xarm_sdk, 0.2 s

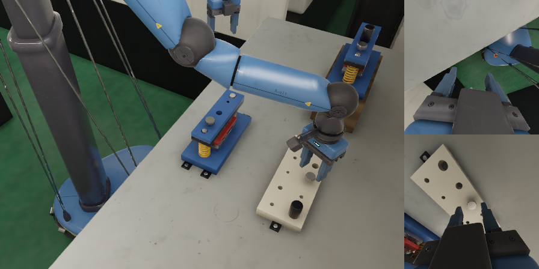R 578 -409 77, 0 0 -100, 51 -86 0, 44. L 419 126 147, 0 0 -100, -97 -25 0, 68. Base. Camera 249 -937 789, 7 68 -73, 100 -9 0
right.set_servo_cartesian([577.8, -409.3, 77.2, -179.9, 0.0, 30.9])
right.set_gripper_position(395)
left.set_servo_cartesian([418.5, 125.9, 147.2, 179.9, 0.2, -75.3])
left.set_gripper_position(614)
base.move(0.0, 0.0, 0.0)

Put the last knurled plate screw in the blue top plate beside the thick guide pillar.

right.set_servo_cartesian([576.9, -409.3, 62.3, -180.0, 0.0, 30.8])
left.set_servo_cartesian([418.3, 126.1, 147.3, 179.9, 0.2, -75.3])
base.move(0.0, -0.1, 0.0)
